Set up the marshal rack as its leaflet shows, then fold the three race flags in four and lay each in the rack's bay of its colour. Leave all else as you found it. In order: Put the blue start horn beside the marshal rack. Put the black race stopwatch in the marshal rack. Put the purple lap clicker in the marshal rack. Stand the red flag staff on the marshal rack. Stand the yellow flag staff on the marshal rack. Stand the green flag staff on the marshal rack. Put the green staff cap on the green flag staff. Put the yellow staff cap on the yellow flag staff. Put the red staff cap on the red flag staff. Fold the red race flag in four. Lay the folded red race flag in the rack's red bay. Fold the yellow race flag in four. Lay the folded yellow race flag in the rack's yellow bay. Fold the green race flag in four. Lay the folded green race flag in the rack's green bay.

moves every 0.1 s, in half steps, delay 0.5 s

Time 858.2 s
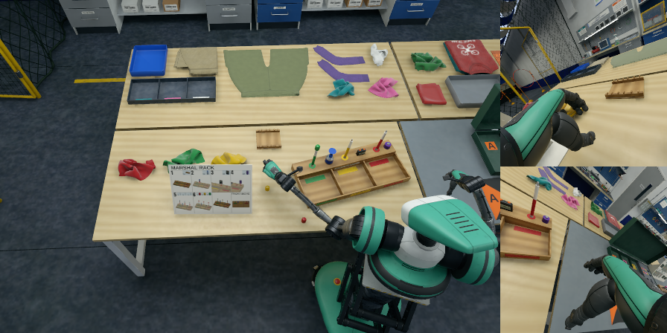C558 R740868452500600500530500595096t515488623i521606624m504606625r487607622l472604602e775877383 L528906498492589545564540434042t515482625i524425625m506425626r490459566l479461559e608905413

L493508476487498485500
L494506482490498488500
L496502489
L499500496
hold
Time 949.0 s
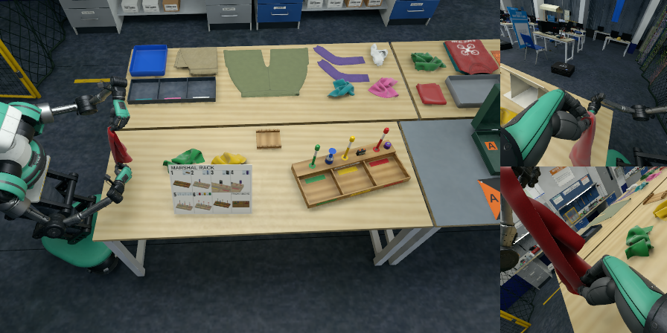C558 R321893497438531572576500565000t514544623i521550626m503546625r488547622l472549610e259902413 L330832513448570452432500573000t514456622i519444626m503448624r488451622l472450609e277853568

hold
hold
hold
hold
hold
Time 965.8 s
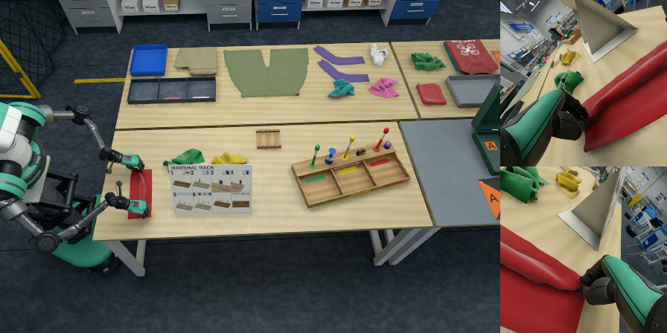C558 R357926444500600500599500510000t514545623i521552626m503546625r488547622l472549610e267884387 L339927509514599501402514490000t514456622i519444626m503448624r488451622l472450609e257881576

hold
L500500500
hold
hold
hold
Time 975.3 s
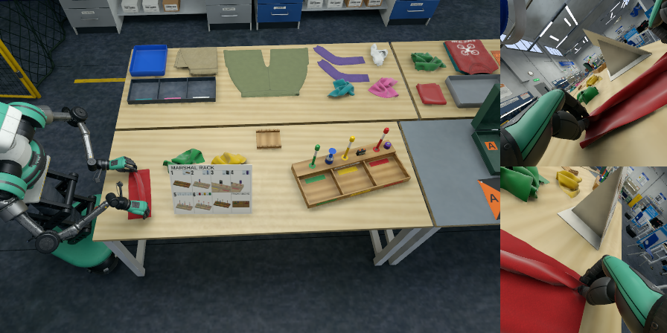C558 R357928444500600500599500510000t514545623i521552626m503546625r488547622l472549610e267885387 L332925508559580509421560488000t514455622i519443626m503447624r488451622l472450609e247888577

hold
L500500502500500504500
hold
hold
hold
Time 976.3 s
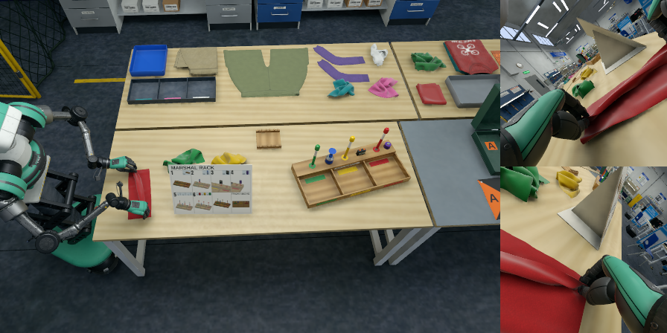C558 R357928444500600500599500510000t514545623i521552626m503546625r488547622l472549610e267885387 L331927508549587508414550487000t514455622i519443626m503447624r488451622l472450609e248887578

Lt500521502i501488499m501486500r500485500l500484500
L500498500t500524502i501486499m501483500r500490499l500490500
Lt500513501i500491500m500491500r500491500l500492500
Lt500504500i500498500
L500500500498500502500t500502500i500499500m500499500r500494500l500495500
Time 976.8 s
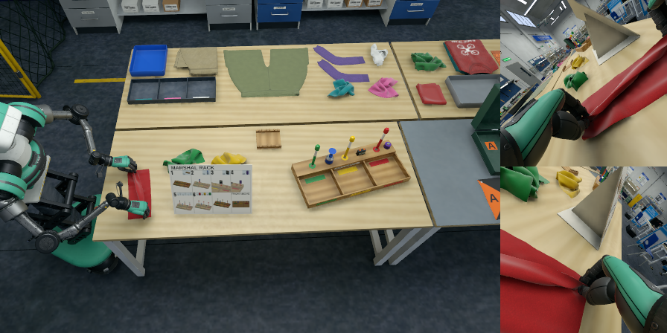C558 R357928444500600500599500510000t514545623i521552626m503546625r488547622l472549610e267885387 L330927508529596504406529485000t515455622i520443626m503446625r488447622l472446609e251884578

L508496503497500512500t500505500i500497500m500497500r500495500l500494500
L516486505496500522500t500506500r500496500
L517466508496500526500
L515448511496500526500t500500501
L508434521498502524500t500498500e525464510
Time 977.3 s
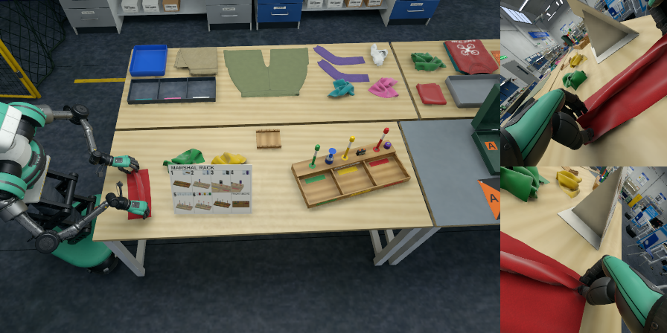C558 R357928444500600500599500510000t514545623i521552626m503546625r488547622l472549610e267885387 L330927508527596504405527485030t515475624i521431625m504430625r488432622l472430609e252883578

L504432526498502522500t500498500e521462516
L500454520497500516500
L499482510
L500498502
hold
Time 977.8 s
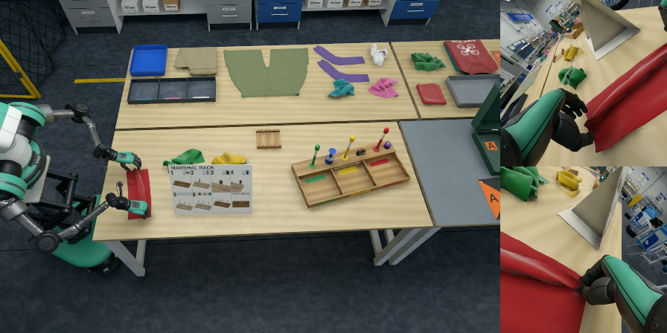C558 R357928444500600500599500510000t514545623i521552626m503546625r488547622l472549610e267885387 L333920510509600501402509485038t515480624i521428625m504427625r488427622l472425609e256880577

hold
R498494502 L499496506498500500500
R497486506500498500500 L501490510494502499500
R495476512500496500500 L501486516488504499500
R493468515500494500500 L498484520484504499500
R490458519500494500500 L495480528478504496500
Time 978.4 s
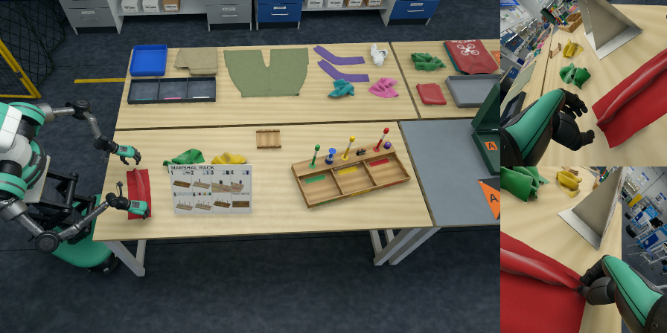C558 R357928444500600500599500510000t514545623i521552626m503546625r488547622l472549610e267885387 L332912513500600499401500485036t515479624i521428625m504427625r488427622l472425609e259875579

R490452523500494500500 L495476534474506496500
R487446527500492500500 L494474538472506497500
R487446527500492500500 L494472538472506497500
R490446525500492500500 L495472536472506497500
R489448527500492500500 L495472536472506497500
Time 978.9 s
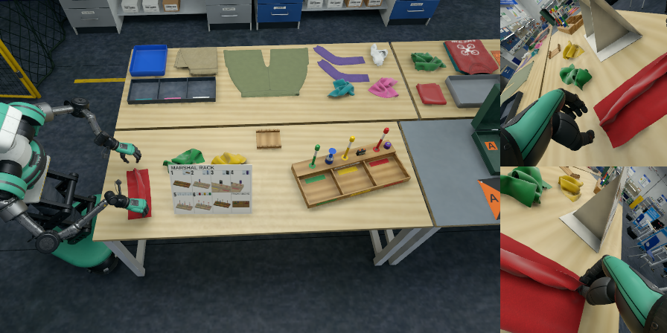C558 R356924446500600500599500513000t514545623i521552626m503546625r488547622l472549610e267884387 L332910515500600492401499487036t515479624i521428625m504427625r488427622l472425609e255874583

R487444527498492500500 L495474532472504497500
R485440529498492500500 L495476528474502498500
R485432531496490500500 L494482520476500498500
R485426533496488500500 L493486513476496496500
R483424533494488499500 L493488507476494496500
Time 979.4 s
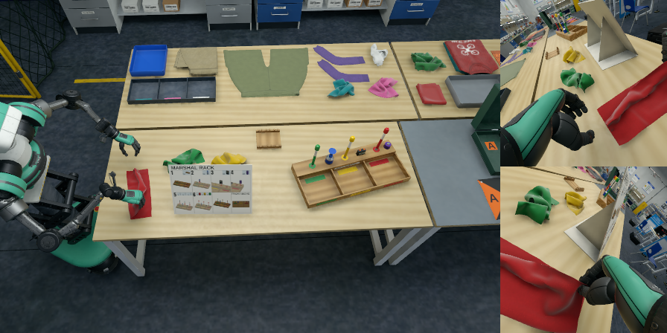C558 R353911453501600500598499519000t514545623i521552626m503546625r488547622l472549610e271882388 L331903523502595469400500492036t515479624i521428625m504427625r488427622l472425609e243869594

R483426533494490497500 L493488507476494498500
R483426533494490497500e532468521 L493486507476496498500
R483424533496488500500 L493486507476496496500
R485424531496488500500 L493488507476494496500
R485426531494490497500 L493490507476494498500
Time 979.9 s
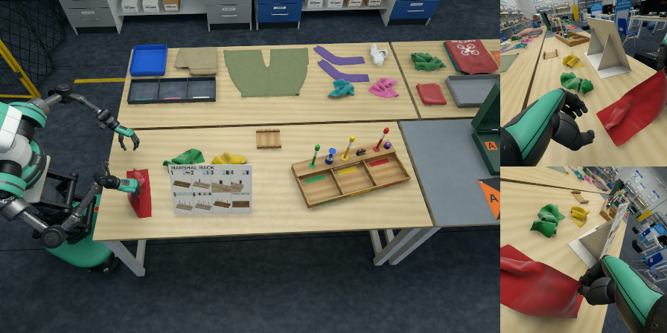C558 R350895460501600498596499527000t514545623i521552626m503546625r488547622l472549610e276878392 L330898529504586449400501493036t515479624i521428625m504427625r488427622l472425609e233863601

R487426531494490497500 L493488507476494498500
R487426531494488499500 L493488507478496498500
R487426531496488500500 L491488505478496496500
R485424531496490498500 L491488505476496496500
R485424533496490498500 L491488505476496496500
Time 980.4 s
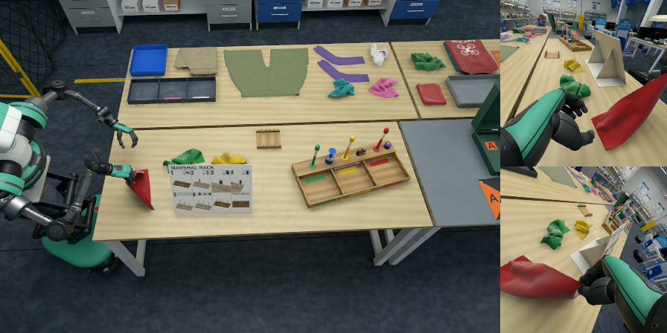C558 R346876468503600494593499536000t514545623i521552626m503546625r488547622l472549610e284870398 L328894530509574433401502488036t515479624i521428625m504427625r488427622l472425609e227859604

R483426535494488497500e521438528 L493488507476494498500
R485430533494490497500e519426514 L495488508478494498500
R485436529496490498500e514420505 L495490508480496498500
R488448523498492500500e508432503 L496492504484496499500
R490458519498494500500e504442502 L496492502486498499500
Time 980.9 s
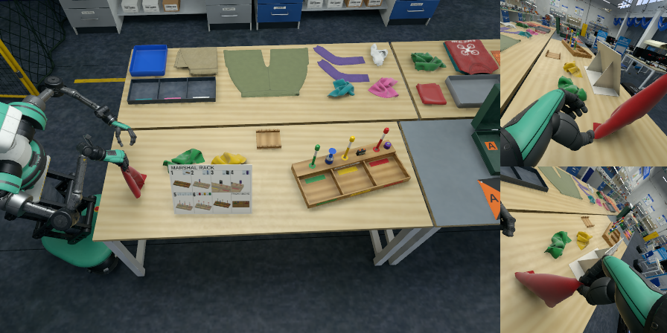C558 R342857476506599490590499544000t514545623i521552626m503546625r488547622l472549610e292860407 L327891531514558420401502484036t515479624i521428625m504427625r488427622l472425609e221855605

R493468513498496500500e504462504 L496494502490498499500
R493474511498496498500 L498498502492498499500
R495484506 L500498502
L500498500
hold
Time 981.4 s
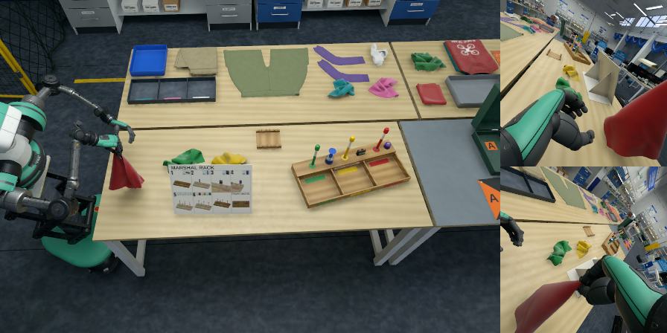C558 R339841483509599486585500552000t514545623i521552626m503546625r488547622l472549610e296843411 L326887533519543412402500479036t515479624i521428625m504427625r488427622l472425609e218853606

hold
hold
hold
hold
hold
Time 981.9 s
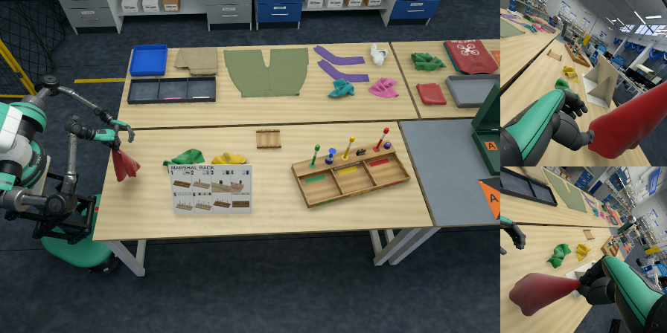C558 R338835486510598485584500554000t514546623i521552626m503546625r488547622l472549610e296837412 L325886533520538410402500478036t515479624i521428625m504427625r488427622l472425609e217854606

hold
hold
hold
hold
hold
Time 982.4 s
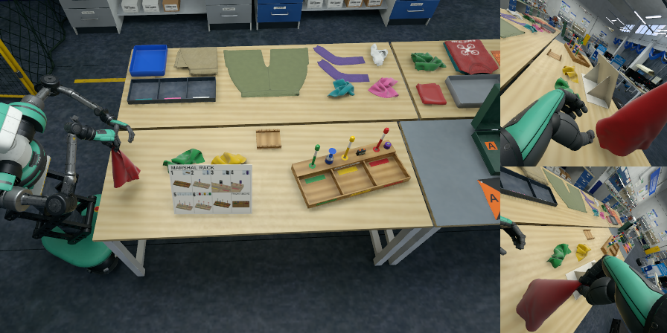C558 R338835486510598485584500554000t514546623i521552626m503546625r488547622l472549610e296837412 L325886533520538410402500478036t515479624i521428625m504427625r488427622l472425609e217854606

hold
hold
hold
hold
hold
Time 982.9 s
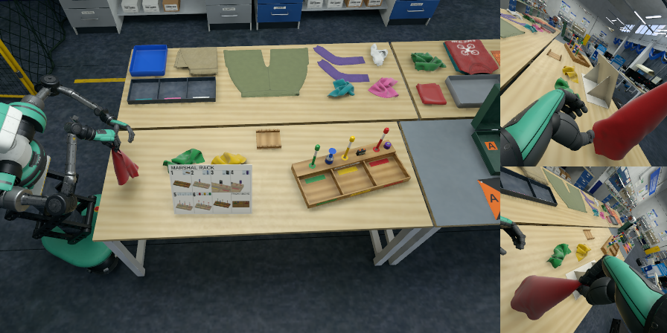C558 R338836486510598485584500554000t514546623i521552626m503546625r488547622l472549610e296837412 L325886533520538410402500478036t515479624i521428625m504427625r488427622l472425609e217854606

hold
hold
hold
hold
hold
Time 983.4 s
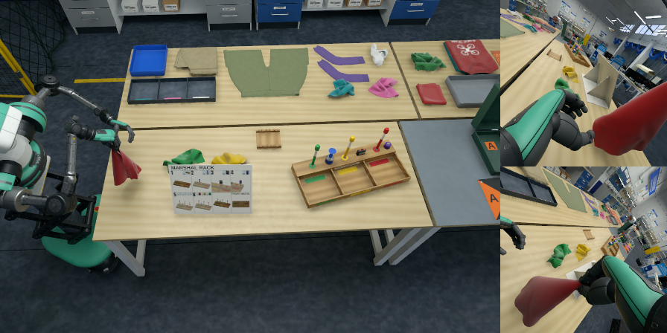C558 R338835486510598485584500554000t514546623i521552626m503546625r488547622l472549610e296837412 L325886533520538410402500478036t515479624i521428625m504427625r488427622l472425609e217854606

hold
hold
hold
hold
hold
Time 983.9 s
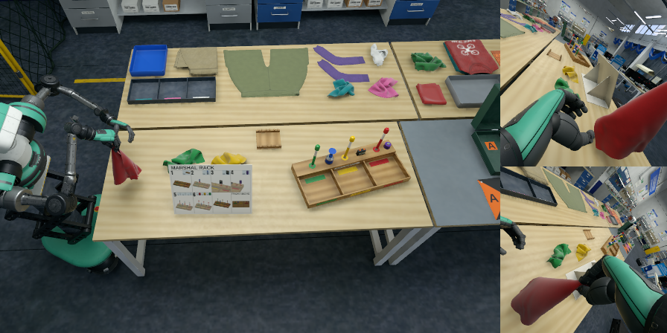C558 R338835486510598485584500554000t514546623i521552626m503546625r488547622l472549610e296837412 L325886533520538410402500478036t515479624i521428625m504427625r488427622l472425609e217854606

hold
hold
hold
hold
hold
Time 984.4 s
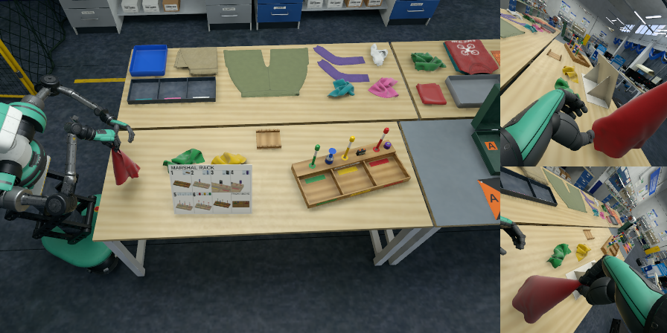C558 R338835486510598485584500554000t514546623i521552626m503546625r488547622l472549610e296837412 L325886533520538410402500478036t515479624i521428625m504427625r488427622l472425609e217854606

hold
hold
hold
hold
hold
